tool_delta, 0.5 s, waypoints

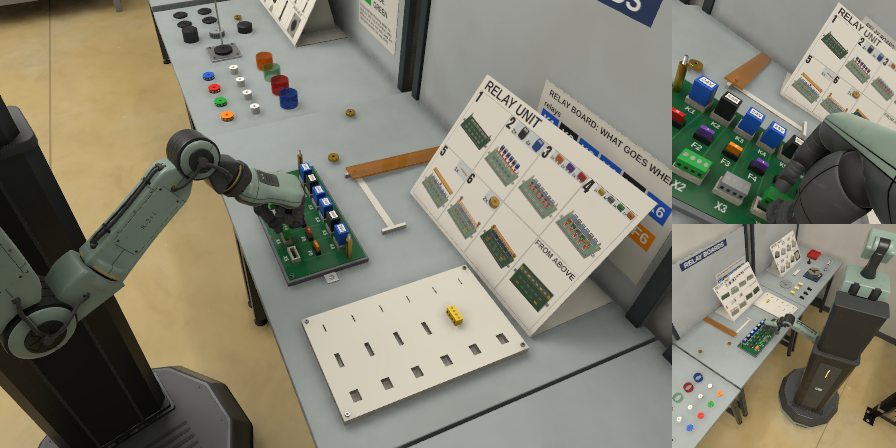R -106 727 730, 6 100 4, 96 -7 28, 0, tips 20 43 148, 23 69 150, 8 54 76, -13 52 67. Base. Camera 784, 0 71 71, 100 1 0

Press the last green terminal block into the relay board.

R499499518499499501501t507529488i503472487m500500500r500500500 B500500500
